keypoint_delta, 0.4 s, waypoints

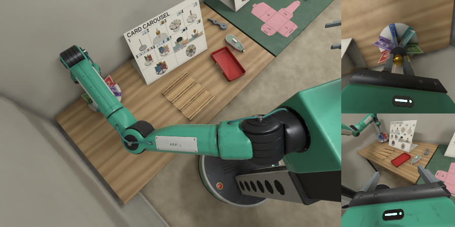R 710 730 613, -94 35 5, 7 5 100, 110. L -351 833 428, 0 100 1, -96 0 -28, 26. Base. Camera 1767, 0 95 32, 100 0 0

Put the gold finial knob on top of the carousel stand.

R500500500499500500499500500 L500504499526500508475501494 B500500500
